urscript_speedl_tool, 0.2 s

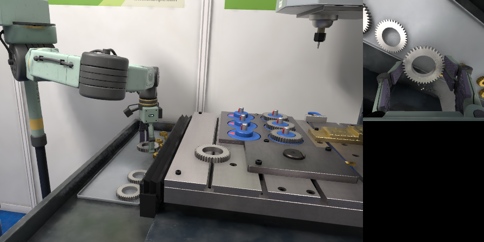R -105 382 937, 0 100 1, -34 -1 94, 81. Base. Camera 1111, 1 29 96, 100 -4 0

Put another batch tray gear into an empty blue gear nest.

speedl(in_tool([-0.034, -0.019, -0.226, 0.01, 0.00, 0.18]), a=5)
rq_move(108)
set_base([0.000, 0.000, 0.00])
